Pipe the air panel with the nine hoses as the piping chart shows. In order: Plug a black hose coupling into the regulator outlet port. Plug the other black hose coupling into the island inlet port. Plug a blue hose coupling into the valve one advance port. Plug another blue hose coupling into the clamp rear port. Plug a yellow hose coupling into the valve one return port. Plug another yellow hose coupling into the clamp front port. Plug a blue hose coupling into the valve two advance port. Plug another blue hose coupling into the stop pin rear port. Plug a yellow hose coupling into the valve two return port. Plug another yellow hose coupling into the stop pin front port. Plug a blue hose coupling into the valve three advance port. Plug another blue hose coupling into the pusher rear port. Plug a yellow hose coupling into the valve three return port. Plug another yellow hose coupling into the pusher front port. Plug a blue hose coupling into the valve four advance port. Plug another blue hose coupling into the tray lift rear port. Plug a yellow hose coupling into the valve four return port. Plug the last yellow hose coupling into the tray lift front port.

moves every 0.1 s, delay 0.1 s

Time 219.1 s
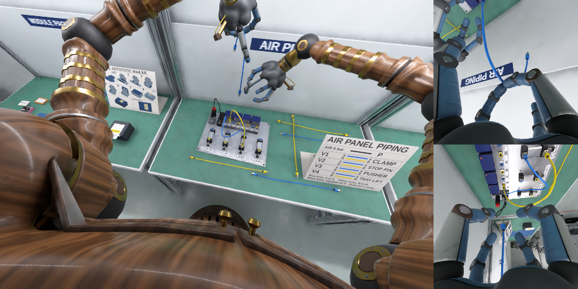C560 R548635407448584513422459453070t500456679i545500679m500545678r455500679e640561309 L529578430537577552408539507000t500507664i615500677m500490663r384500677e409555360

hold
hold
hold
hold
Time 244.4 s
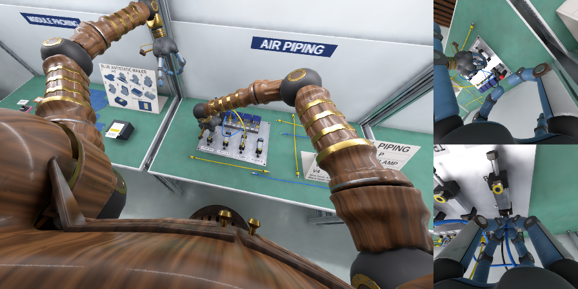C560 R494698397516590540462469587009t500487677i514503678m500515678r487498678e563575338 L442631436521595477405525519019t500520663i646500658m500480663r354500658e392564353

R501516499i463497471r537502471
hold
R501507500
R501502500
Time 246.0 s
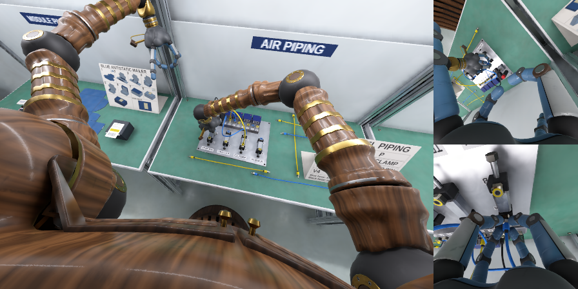C561 R494699397516591539462469587027t500476679i523500678m500523678r477500679e564575338 L435615431519595477405524519019t500520663i646500657m500480663r354500658e386553347

R499481494i500501500r501500500 L481450484499500502500e496473493
R496480488i499501500m500499500 L482453483e497466492
R493481482 L485456481499500501500e496466489
R491477479i499500500 L491462476499500502500e494475488
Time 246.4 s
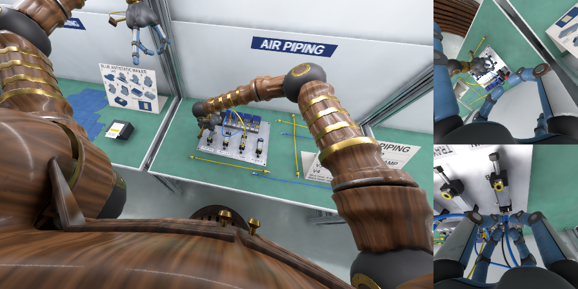C560 R493691394516590540462469587028t500476679i524500679m500524679r476500679e565569338 L427594424517596477404521519019t500520663i646500657m500480663r354500658e381538341

R491470480 L498469471e491483487
R494460486e500475500 L505478464499501501500e487488485
R498452492e503470499 L511485459499501502500e485491483
R500447497e505468498 L518492454e485494484
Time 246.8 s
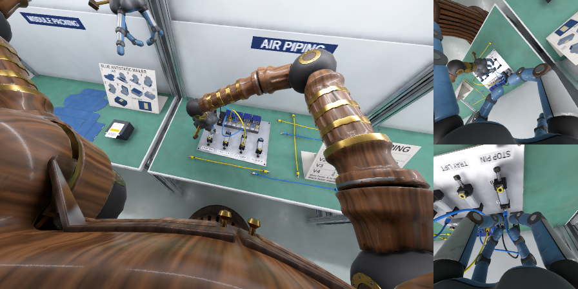C560 R490676387516590540462468587028t500476679i524500679m500523679r477500679e567557338 L426582411514596477404519519019t500520663i646500657m500480663r354500658e373530332

R501446498e506469497 L523497451498500501500e485496483
R501446499e506470496 L525499449498500501500e487496484
R501447499e505471495 L524499449499500501500e489496485
R505453500500498500500e509473494 L524499449499500501500e490495486
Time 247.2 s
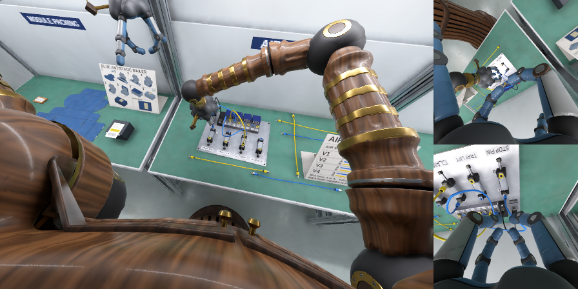C560 R490653386515590540462468587028t500476679i524500679m500523679r477500679e571542336 L436581390511596476403516519019t500520663i646500657m500481663r354500658e366527322

R511461501500495500500e516477493 L524500448498500501500e491501490
R520473502501491500500 L525499449e492505493
R528486503501486500500 L525500450498500501500e494501493
R533493504501483501500 L525504452e497498495
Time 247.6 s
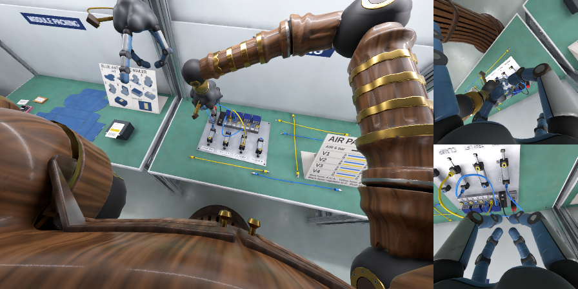C560 R496638388511590542452468582028t500476679i524500679m500523679r477500679e583532333 L446581369509597475403514519019t500520663i646500657m500481663r354500658e363525317

R535497503501482501500 L524509456499501501500e499498497
R535497503501482501500 L523517461e501503502
R535498503501482501500e549507485 L522525466499500501500e502507508
R535498503501482501500e554518483 L521534472e505511514
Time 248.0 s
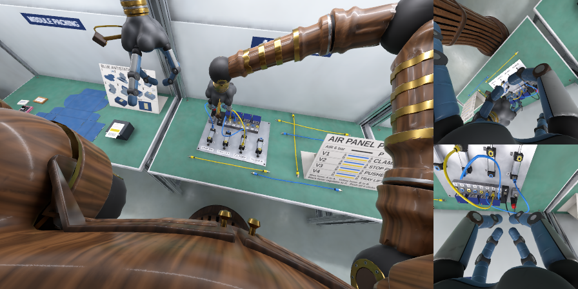C560 R510636390498589545432466565028t500476679i523500679m500523679r477500679e604531327 L456587351506597475403511519019t500520663i646500657m500481663r354500658e362524316

R535498504501482502500 L522541478498500501500e507515519
R535498505501482502500 L521545481e510517521
R535497504502482501500 L520546481500500501500e511518522
R535497503502482501500 L519546481500500501500e513519524
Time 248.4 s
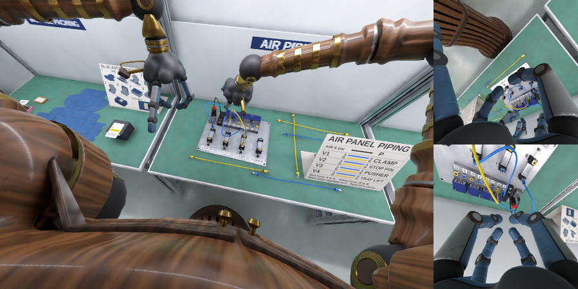C560 R522636392485589544419464546028t500476679i523500679m500523679r477500679e620533320 L464603343504596473402509519019t500520663i646500657m500480663r354500658e365528322

R535497503501482502500 L520546481500500501500e516520526
R535498504501482502500 L520547481e518522526
R535498504501481501500 L520547482500500501500e520523527
R535498504501481501500 L520546482500500501500e524525528
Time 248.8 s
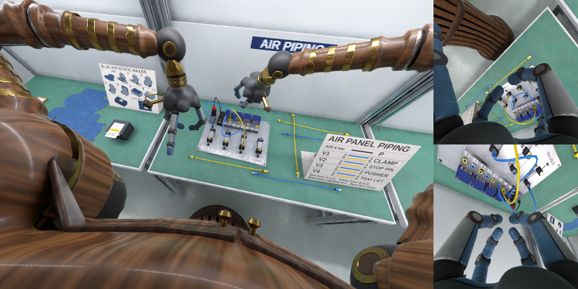C560 R539635395470587539410461518028t500476679i523500679m500523679r477500679e638535307 L473628334502596472402507519019t500520663i646500657m500481663r354500658e374539336

R535498504501482501500 L520546483501500501500e524527527
R534498504502482501500 L520546482501500501500e526529526
R534498504502481501500 L520546481500500501500e528532525
R534497505501481502500 L519546482500500501500e530534523
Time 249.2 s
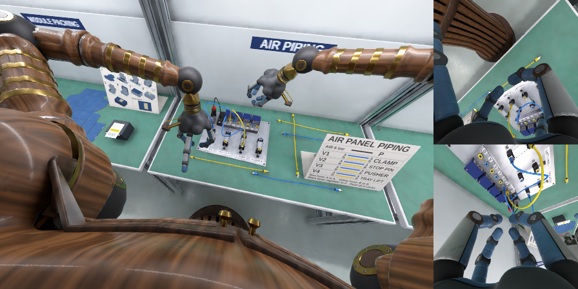C560 R553634397459586531409460491028t500476679i523500679m500523679r477500679e649547298 L482649327499596472402505519019t500520663i646500657m500481663r354500658e385552348

R534497505501481501500 L519546483501500501500e531535521
R533498504502482501500 L519546483501500501500e533535520
R532498504502482501500 L519546482500500501500
R527498503501485501500 L519547482500500501500
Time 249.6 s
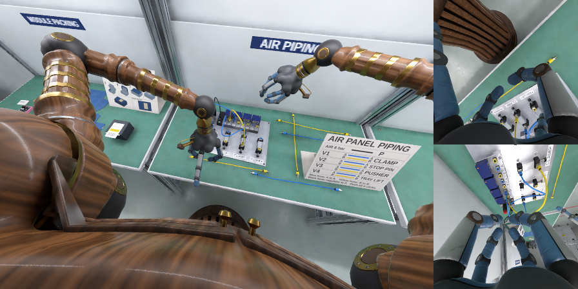C560 R568633399450585520416459465028t500476679i523500679m500523679r477500679e653560294 L490670319497596471402502519019t500520663i646500657m500481663r354500658e399568357

R520499502501489500500 L519546483501500501500
R510499501501493500500 L516541484501500501500e530534507
L513534486e525527504
R499499499500500499500 L510525490501500500500e518521502
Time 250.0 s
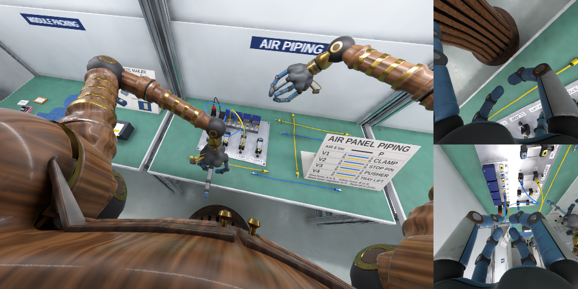C560 R575633400447584513423458453028t500476679i523500679m500523679r477500679e653564294 L498690312494596471402500519019t500520663i646500657m500481663r354500658e412583360

L507518493500500500500e512515501
L503510495
hold
hold
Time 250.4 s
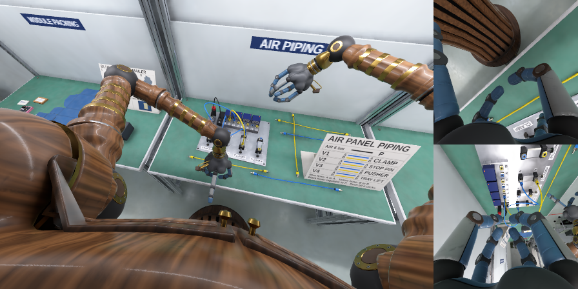C560 R575633400447584513422459453028t500476679i523500679m500523679r477500679e653564295 L501697310494595471402499519019t500520663i646500657m500481663r354500658e415587361

hold
hold
L499500500
R498499500 L498500501
hold
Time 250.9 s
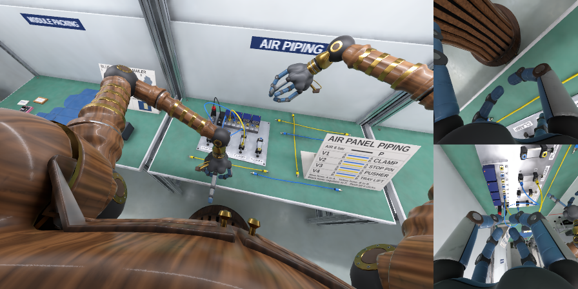C560 R575633401448584513422459453028t500476679i523500679m500523679r477500679e653564295 L501697310494595471402500519019t500520663i646500657m500481663r354500658e415587361

hold
hold
L499511498
L500522498
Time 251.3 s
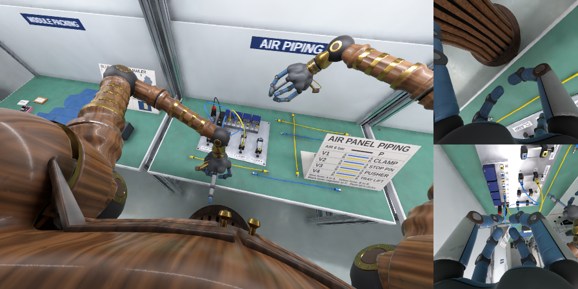C560 R575633401448584513422459453028t500476679i523500679m500523679r477500679e653564295 L501699310494595471402500519019t500520663i646500657m500481663r354500658e415589360

L500523498
L499519499
L499514498
L499511498
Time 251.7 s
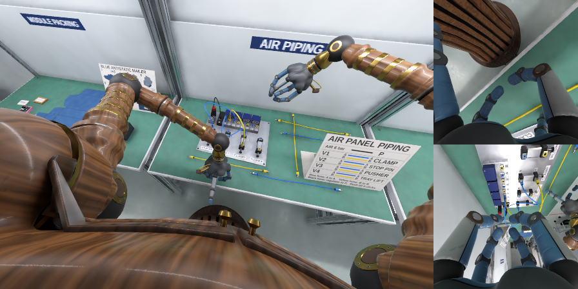C560 R575633401448584513422459453028t500476679i523500679m500523679r477500679e653564295 L501708310494595471402500519019t500520663i646500657m500481663r354500658e416595359

L498506494
L497501488r498500498
L496499481e502502500
L495500477
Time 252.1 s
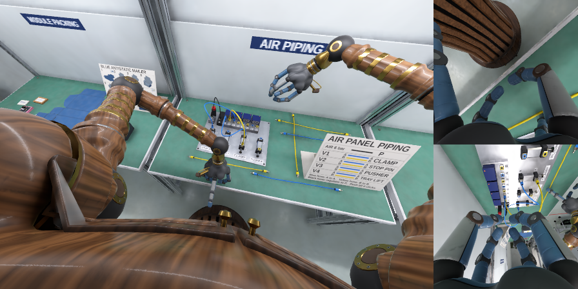C560 R575633401448584513422459453028t500476679i523500679m500523679r477500679e653564295 L500709305494596471402500519019t500520663i646500657m500481663r354500657e417597358

L494500475r500500499
L494499476r502500501
L495499480r500500499
L496499486r497500497
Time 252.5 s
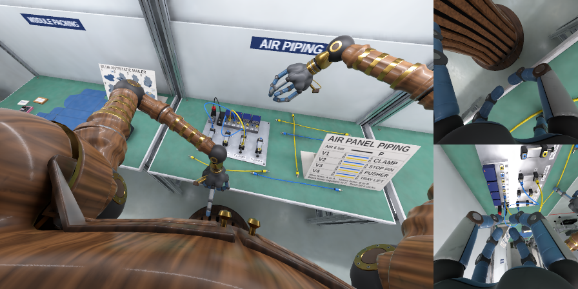C560 R575633401448584513422459453028t500476679i523500679m500523679r477500679e653564295 L498709296494596472402500519019t500520663i646500657m500481663r358500661e417600358

L498494493500498501500
L500487500500497501500r494500494
L501483505501493501500r495500495
L501484508501489501500
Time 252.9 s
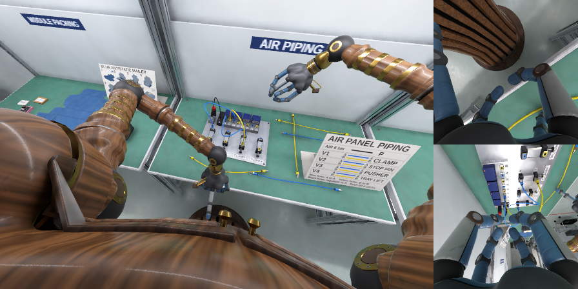C560 R575633401447584513422459453028t500476679i523500679m500523679r477500679e653564295 L498705295495596472401498513019t500520663i646500657m500481663r357500660e415599358

L501491510502486501500
L502498512503484502500e490500497
L503501513503483502500
L503501513503483502500
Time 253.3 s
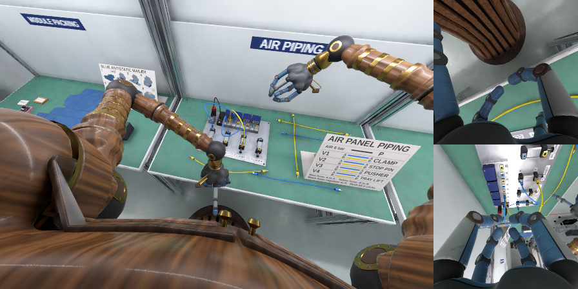C560 R575633401448584513422459453028t500476679i523500679m500523679r477500679e653564295 L499703301498597475401496489019t500520663i646500657m500481663r357500660e410599356

L503501513503483502500
L502500513504483502500
L502500513504482502500
L503501513504482501500
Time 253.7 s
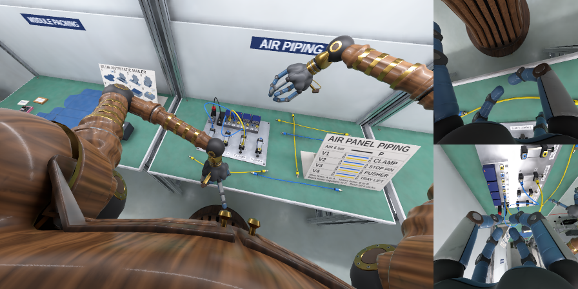C560 R575633401448584513422459453028t500476679i523500679m500523679r477500679e653564295 L500703306501598479406494466019t500520663i646500657m500481663r357500661e407601354

L503501513503483502500
L503501513503483502500
L503501513504483502500e497506496
L503500513504483502500e498506497
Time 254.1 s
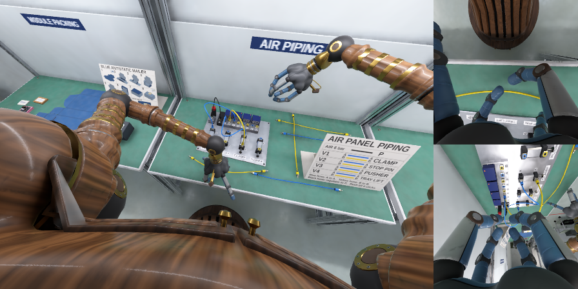C560 R575633401448584513422459453028t500476679i523500679m500523679r477500679e653564295 L502704314503599485421493439019t500520663i646500657m500481663r357500661e404606350

L503500513504483502500e498508496
L503501512504483502500e498510495
L503501513504483502500e499510495
L503500513503483502500e500508496
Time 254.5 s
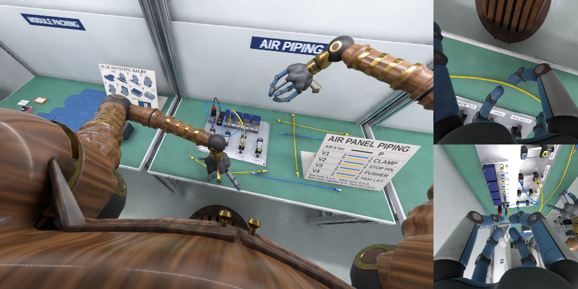C560 R575633401448584513422459453028t500476679i523500679m500523679r477500679e653564295 L504704320503600491441494420019t500520663i646500657m500481663r357500661e403610348

L503500513503483501500e501508496
L503501513504483502500
L503501513504483502500
L503500512504483502500
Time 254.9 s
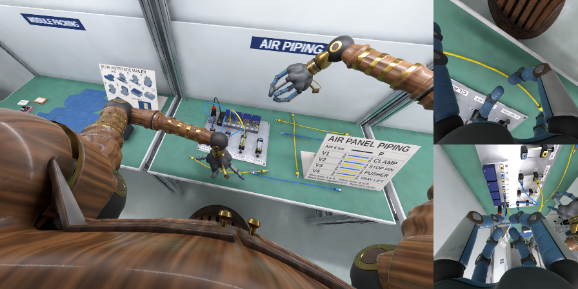C560 R575633401448584513422459453028t500476679i523500679m500523679r477500679e653564295 L505704327501600496464497407019t500520663i646500657m500481663r357500661e403614346

L502500509503486501500
L501500507502491501500
L500500503501495501500
L500500500
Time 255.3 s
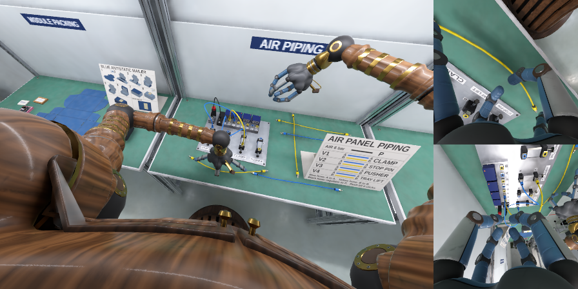C560 R575633401448584513422459453028t500476679i523500679m500523679r477500679e653564295 L506705330500600499480499402019t500520663i646500657m500481663r357500661e404617345

hold
hold
L496513495501502499500
L494527491501503499500e498508494
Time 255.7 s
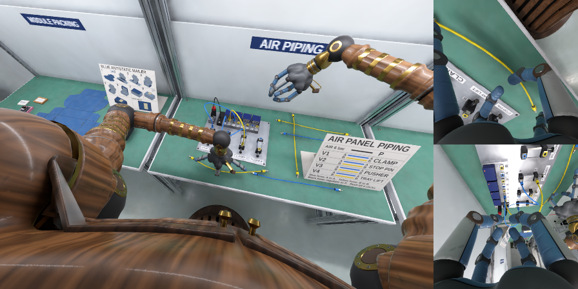C560 R575633401448584513422459453028t500476679i523500679m500523679r477500679e653564295 L505707329500600499479499402019t500520663i646500657m500481663r357500661e404618344

L495527491e500508495
L497520494501501500500
L498516497
L499512499
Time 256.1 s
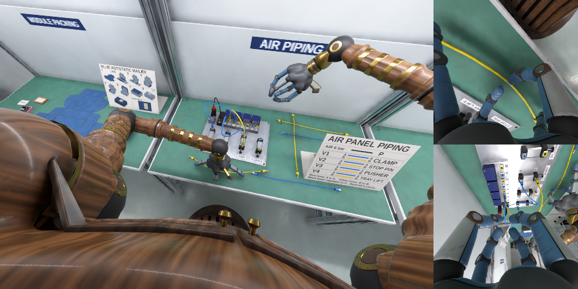C560 R575633401448584513422459453028t500476679i523500679m500523679r477500679e653564295 L504717327500600501477501403019t500520663i646500657m500481663r357500661e404622342

L499507499
hold
hold
Lt500498500m500502500r497500497
Lt500496500m500505500
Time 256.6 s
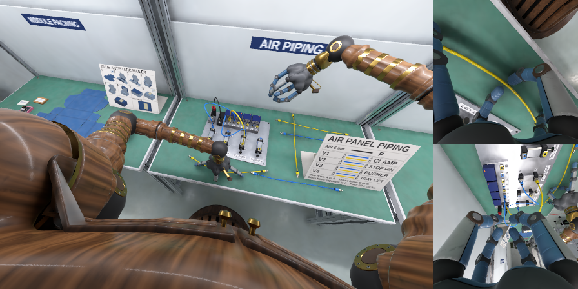C560 R575633401448584513422459453028t500476679i523500679m500523679r477500679e653564295 L504719327500600501477501403018t500519662i646500657m500481662r358500661e404622341

hold
Lt500496501m500505501
Lt500496501m500505501
Lt500496500m500505500
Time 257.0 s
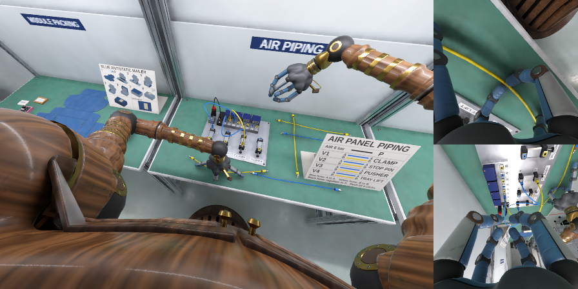C560 R575633401448584513422459453028t500476679i523500679m500523679r477500679e653564295 L504719327500600501477501403007t500514663i646500657m500487663r358500662e404622341

Lt500495500m500505500
Lt500495500m500505500
Lt500495500m500505501
Lt500499499m500502499
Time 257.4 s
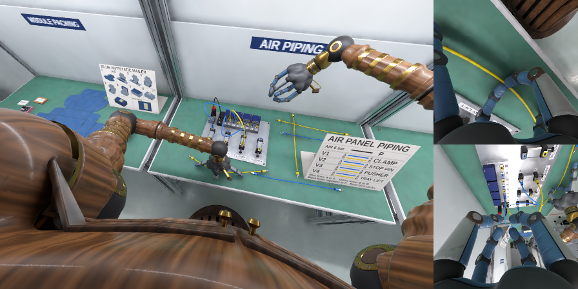C560 R575633401448584513422459453028t500476679i523500679m500523679r477500679e653564295 L504719327500600501477501403000t500510664i646500657m500491664r358500662e404622342

Lt500492494i497500503m500512491r497500498
Lt500485487i493500506m500522481r501500501
Lt500480483i492500506m500528473r505500504
Li492500506r509500507
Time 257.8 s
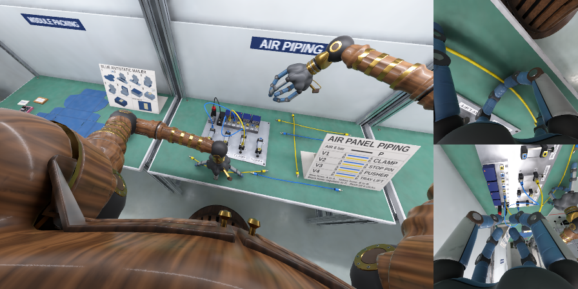C560 R575633401448584513422459453028t500476679i523500679m500523679r477500679e653564295 L504719327500600501477501403000t500509663i640500663m500491663r359500662e404622341

Li492500506r509500507
Li492500505r508500506
Li492500505r508500506
Li492500505
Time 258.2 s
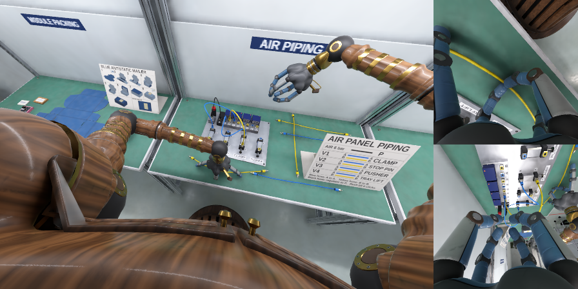C560 R575633401448584513422459453028t500476679i523500679m500523679r477500679e653564295 L504719327500600501477501403000t500508664i635500666m500491663r364500666e404622342

Li492500505
Li492500505
hold
Li492500505
hold
Li492500505
hold
Lr507500505
hold
Li492500505
L499501499
L499498499
L499492500i492500505
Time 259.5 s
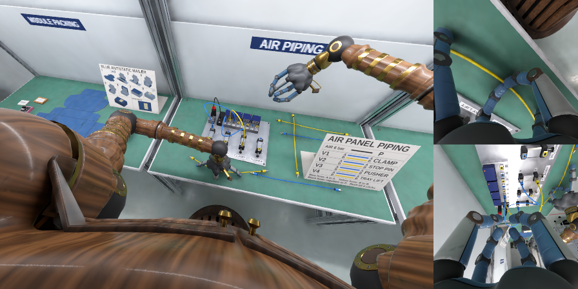C560 R575633401448584513422459453028t500476679i523500679m500523679r477500679e653564295 L504718327500600501477501403000t500508664i631500668m500491663r367500668e404622342

L499480500i492500505
L499467499i492500504e497485508
L500455499i492500504e497480511
L500449498i493500504e498479512
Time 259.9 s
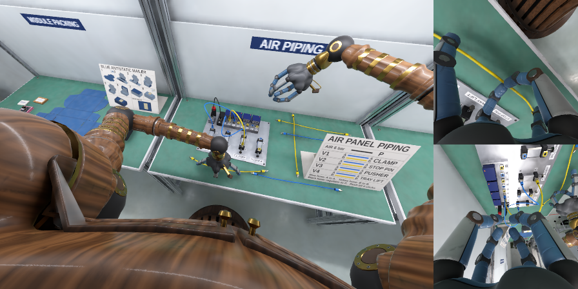C560 R575633401448584513422459453028t500476679i523500679m500523679r477500679e653564295 L504705327501600501477501403000t500508664i621500674m500491664r371500671e403617344

L499446499i495500503e499478512
L499446499e500478512
L500446499e502477512
L500447499e503477512
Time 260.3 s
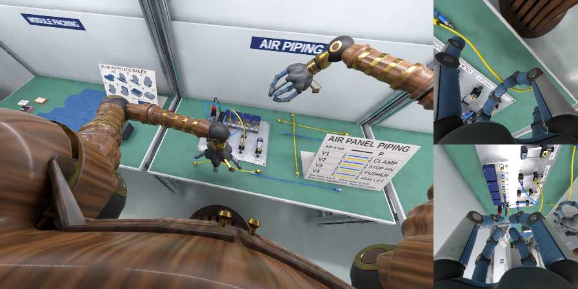C560 R575633401447584513422459453028t500476679i523500679m500523679r477500679e653564295 L504681327501600501477501403000t500508664i616500677m500491664r371500671e402607349

L500452499e504479511
L500458499e504481510
L499465499
L500472499
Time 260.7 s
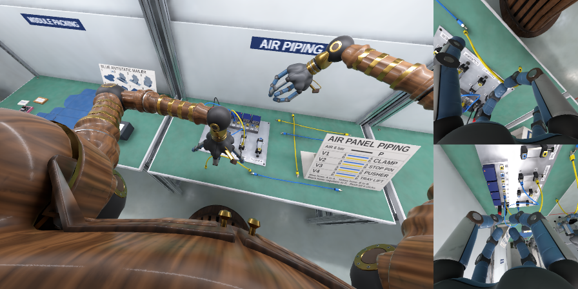C560 R575633401448584513422459453028t500476679i523500679m500523679r477500679e653564295 L504662327501600501477501403000t500508664i616500677m500491664r371500671e403598353

L500475500
L499476499
L500481499
L500487499
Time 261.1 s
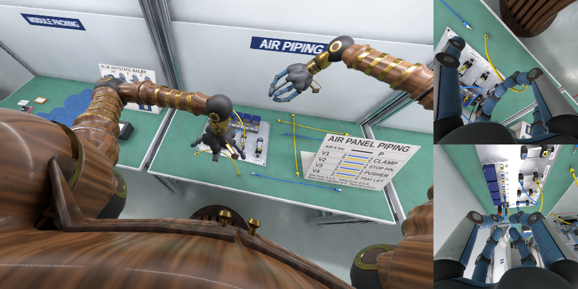C560 R575633401448584513422459453028t500476679i523500679m500523679r477500679e653564295 L504652327501600501477501403000t500508664i616500677m500491664r371500671e405594355

L499493499
hold
hold
hold
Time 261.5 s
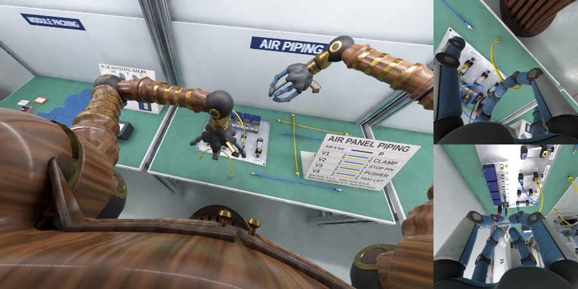C560 R575633401448584513422459453028t500476679i523500679m500523679r477500679e653564295 L504650327500600501477501403000t500508664i616500677m500491664r371500671e405593356

hold
hold
hold
hold
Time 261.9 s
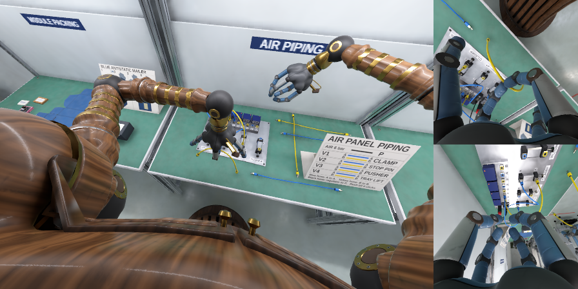C560 R575633401448584513422459453028t500476679i523500679m500523679r477500679e653564295 L504650327500600500477501403000t500508664i616500677m500491664r371500671e405593356

hold
hold
hold
hold
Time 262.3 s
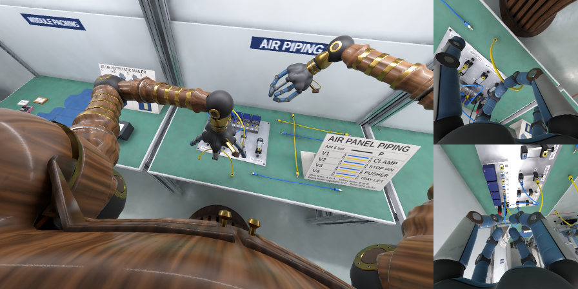C560 R575633401448584513422459453028t500476679i523500679m500523679r477500679e653564295 L504650327500600500477500403000t500508664i616500677m500491664r371500671e405593356

hold
hold
hold
hold
